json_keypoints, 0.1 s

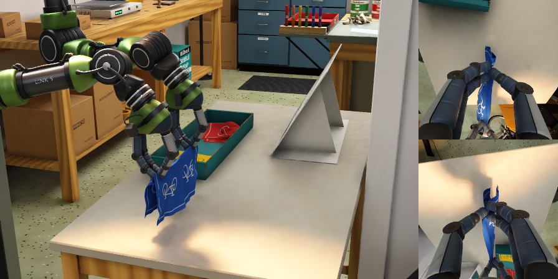R 517 -101 148, 8 0 -100, -100 0 -8, 0, tips 0 -10 145, 12 4 146, -12 2 147. L 516 86 146, 8 0 -100, 100 0 8, 0, tips 0 9 145, 12 -4 146, -12 -3 147. Base. Camera 1007 -1136 621, -32 89 -34, 94 33 -1
{"right": {"points": [506.7, -101.6, 267.3, 526.5, -101.0, 148.5, 506.6, -101.0, 146.9], "thumb": [0.0, -9.9, 145.3], "index": [11.5, 4.0, 146.2], "middle": [-11.5, 2.4, 146.8]}, "left": {"points": [506.8, 85.8, 265.9, 526.1, 86.1, 147.1, 506.1, 86.1, 145.5], "thumb": [0.0, 9.1, 145.1], "index": [11.5, -4.0, 146.3], "middle": [-11.5, -2.8, 146.8]}, "base": [0.0, 0.0, 0.000]}

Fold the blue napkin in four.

{"right": {"points": [549.5, -102.7, 278.8, 564.1, -103.0, 159.2, 544.1, -103.0, 158.5], "thumb": [0.0, -2.9, 142.7], "index": [11.5, -0.5, 144.1], "middle": [-11.5, -3.3, 144.3]}, "left": {"points": [549.4, 85.7, 279.4, 563.3, 86.1, 159.8, 543.3, 86.1, 159.2], "thumb": [0.0, 2.8, 142.6], "index": [11.5, 0.7, 144.2], "middle": [-11.5, 2.9, 144.1]}, "base": [0.0, -0.2, 0.000]}
